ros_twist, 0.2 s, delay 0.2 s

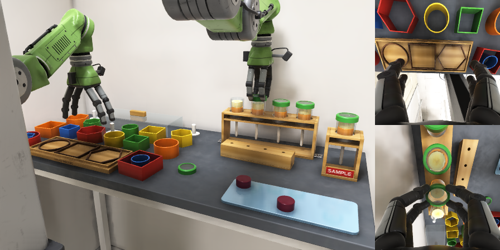R 681 -177 174, 1 0 -100, -100 0 -1, 29, tips 20 -22 146, 18 24 145, -18 25 146, -18 -24 146. L 393 263 138, 0 0 -100, 0 -100 0, 126, tips 18 74 147, 18 -74 147, -18 -74 147, -18 74 147. Base. Camera -251 -391 387, 85 43 -31, 44 -90 -2

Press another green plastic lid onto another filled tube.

right_twist: {linear: {x: 0.001, y: -0.002, z: -0.014}, angular: {x: 0.00, y: 0.00, z: 0.00}}
right_gripper: {position: 0.014}
right_thumb: {thumb_x: 0.000, thumb_y: 0.000, thumb_z: 0.000}
right_index: {index_x: 0.000, index_y: 0.000, index_z: 0.000}
right_middle: {middle_x: 0.000, middle_y: 0.000, middle_z: 0.000}
right_ring: {ring_x: 0.000, ring_y: 0.000, ring_z: 0.000}
left_twist: {linear: {x: 0.000, y: 0.000, z: 0.000}, angular: {x: 0.00, y: 0.00, z: 0.00}}
left_gripper: {position: 0.126}
left_thumb: {thumb_x: 0.000, thumb_y: 0.000, thumb_z: 0.000}
left_index: {index_x: 0.000, index_y: 0.000, index_z: 0.000}
left_middle: {middle_x: 0.000, middle_y: 0.000, middle_z: 0.000}
left_ring: {ring_x: 0.000, ring_y: 0.000, ring_z: 0.000}
cmd_vel: {linear: {x: 0.000, y: 0.000}, angular: {z: 0.00}}
